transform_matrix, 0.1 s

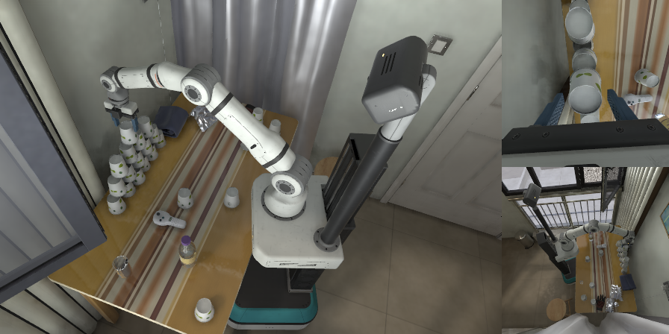R 674 -301 313, 1 1 -100, -95 30 -1, 71. Base. Camera 281 649 1297, -8 -61 -79, -100 1 9
matrix: -0.299 -0.954 0.007 0.674 -0.954 0.299 0.006 -0.301 -0.008 -0.005 -1.000 0.313; gripper: 0.071
base: 0.000 0.000 0.000

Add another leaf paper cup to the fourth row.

matrix: -0.299 -0.954 0.006 0.665 -0.954 0.299 0.006 -0.307 -0.008 -0.004 -1.000 0.341
